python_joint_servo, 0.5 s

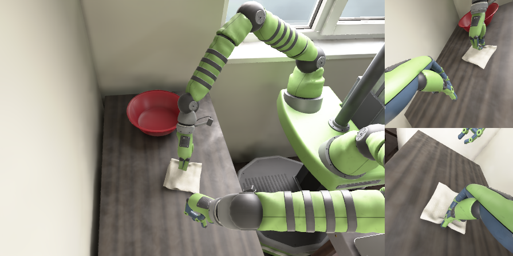R joints -16 56 5 86 7 25 -60, 654 75 825, -3 -7 -100, 32 94 -8, 0, tips 16 28 147, 16 51 141, 7 33 78. L joints 54 40 55 93 -30 40 -43, 663 357 939, 0 0 -100, -70 72 0, 4, tips 17 -27 146, 15 -59 144, 6 -33 82. Torso joints 432. Camera 802 678 1703, -18 -66 -73, -98 18 7
right.servo_j([-0.281, 0.983, 0.091, 1.495, 0.116, 0.438, -1.051])
right.gripper.move(0.000)
right.move_thumb(0.016, 0.028, 0.147)
right.move_index(0.016, 0.051, 0.141)
right.move_middle(0.007, 0.033, 0.078)
left.servo_j([0.938, 0.697, 0.963, 1.629, -0.531, 0.697, -0.753])
left.gripper.move(0.004)
left.move_thumb(0.017, -0.027, 0.146)
left.move_index(0.015, -0.059, 0.144)
left.move_middle(0.006, -0.033, 0.082)
torso.move(0.432)

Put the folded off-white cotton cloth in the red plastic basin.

right.servo_j([-0.292, 0.998, 0.087, 1.475, 0.115, 0.445, -1.043])
right.move_thumb(0.016, 0.045, 0.146)
right.move_index(0.017, 0.039, 0.138)
right.move_middle(0.006, 0.034, 0.073)
left.gripper.move(0.005)
left.move_thumb(0.016, -0.023, 0.145)
left.move_middle(0.006, -0.034, 0.082)
